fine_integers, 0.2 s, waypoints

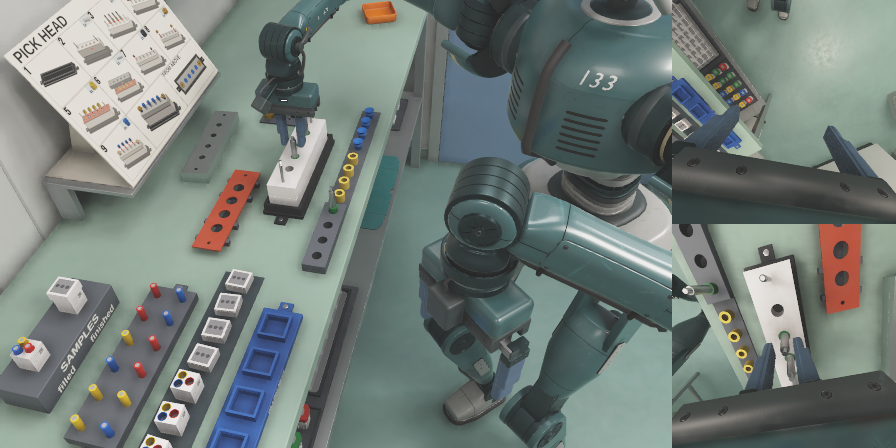R 361 -404 104, 0 -1 -100, 70 -71 0, 25. L 466 229 265, 0 0 -100, 0 100 0, 110. Base. Camera 745 491 822, -33 -63 -70, -86 51 -6
36052,-40366,10372,29009,11952,-77,2460,46568,22924,26465,25,-31412,4,11000,0,0,0

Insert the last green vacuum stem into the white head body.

36210,-38136,13372,29014,11938,-39,2460,46552,22941,26463,19,-31409,6,11000,13,43,6
